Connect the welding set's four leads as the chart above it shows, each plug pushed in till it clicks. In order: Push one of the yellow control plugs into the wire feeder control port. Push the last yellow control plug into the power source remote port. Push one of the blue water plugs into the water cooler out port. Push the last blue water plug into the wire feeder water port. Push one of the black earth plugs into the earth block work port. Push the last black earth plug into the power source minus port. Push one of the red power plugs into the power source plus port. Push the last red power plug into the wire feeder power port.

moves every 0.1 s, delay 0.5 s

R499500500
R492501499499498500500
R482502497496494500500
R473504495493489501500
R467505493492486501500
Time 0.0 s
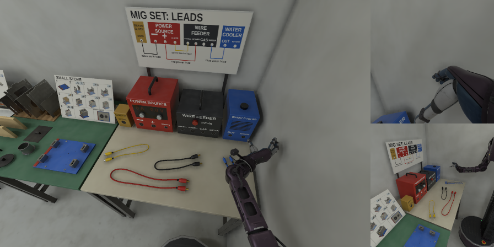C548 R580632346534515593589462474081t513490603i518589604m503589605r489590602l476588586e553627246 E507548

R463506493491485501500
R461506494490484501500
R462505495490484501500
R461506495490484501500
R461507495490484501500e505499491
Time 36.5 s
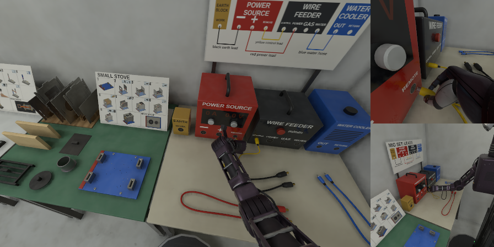C548 R564661364510578562599500483005t513527604i513552605m505538553r492536547l481535543e547616276 E507548

hold
R499499502
hold
hold
hold
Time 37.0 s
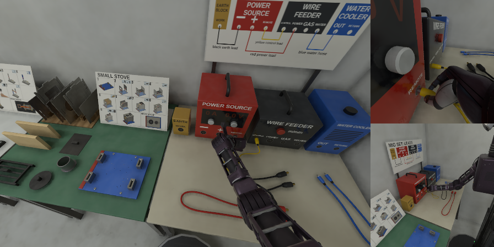C548 R565661367510578561599500483005t512527604i513552605m505538553r492536547l481535543e547615278 E507548

Rt504512496i502487495
Rt504515495i503485494
R498498502501501500500t505520492i504480491
R498497503t505521492i504479491
R499498504500502501500t504521492
R499499505500504503500
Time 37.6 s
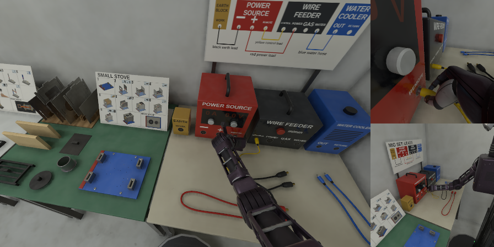C548 R565661367510578561598500483005t512527604i513552605m505538553r492536547l481535543e547615278 E507548

R499499506501506504500
R499498507502506504500t506521492
R500498508501506504500
R500500509501506504500
R500500510501506504500
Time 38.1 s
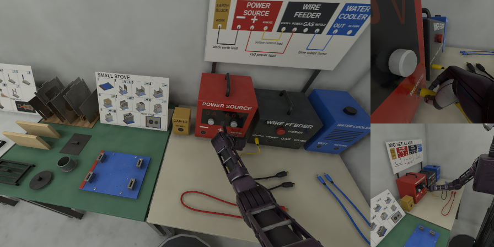C548 R565660368511578561598502480004t512527604i513551605m505538553r492536547l481535543e546613280 E507548

R500500509501506504500
R500499507501504502500t510521492
hold
R500499506
Rt512520492
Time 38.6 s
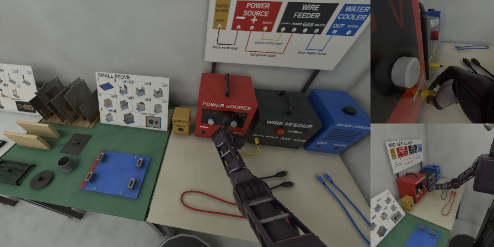C547 R565660370512578561595510469004t509528604i513551605m505538553r492536547l481535543e543609286 E507548

R500500505501499499500
R499501503500496497500
R498501501500493495500
R498502499499491494500
R498502498499492494500
R498501497499494495500
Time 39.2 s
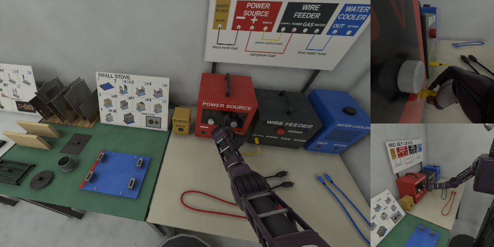C547 R565660371513578561593512464003t509529603i513551605m505538553r492536547l481535543e542608288 E507548

R498501497500495496500
hold
R499500498500499499500
hold
hold
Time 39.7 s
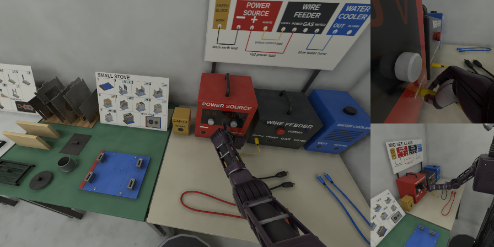C548 R565661369513578561597503476004t514528604i513551605m505538553r492536547l481535543e544612282 E507548

Rt502511497i501490497
Rt499500500i500499500
Rt500498500i500502500
Rt500496500i500504500
R499500500t500494500i500506500m500500502r500500501l500500501
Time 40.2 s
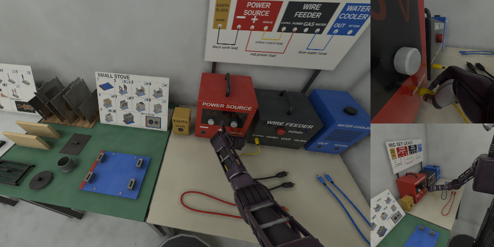C548 R565661368513578561598500479005t516527604i513551605m505538553r492536547l481535543e545613280 E507548

Rt498494500i499506500m500501503r500499504l501498504
Rt498496500m500500505r500499503l500499503
Rt498499500i500501500m500500505r500498505l501498504
R499498499m500499504r500500503l500500502
Rt499500500m500500502
R499494497m500500502r500500502l500500501
R498487494i499500500r500499502l500500501
